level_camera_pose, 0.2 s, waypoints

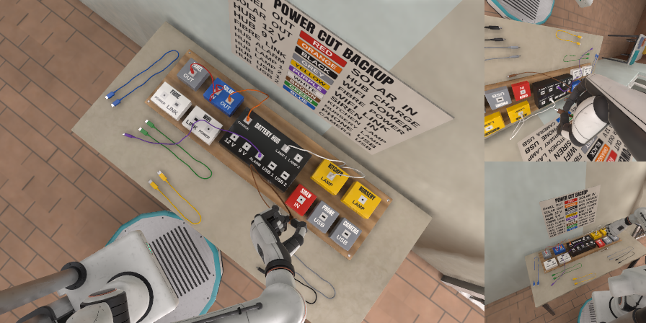R 136 929 -14, 62 55 56, -78 52 35, 0, tips 25 54 155, 26 79 157, 9 64 90, -15 61 80, -31 59 73. Base. Camera 1277, 0 99 15, 100 0 0
R534732247562555556422552535000t500500500i500500500m500500500r500500500l500500500 B500500500

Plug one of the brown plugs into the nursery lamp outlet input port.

R534723247567546558427553543000t500503499i501496498m500500501l501500500
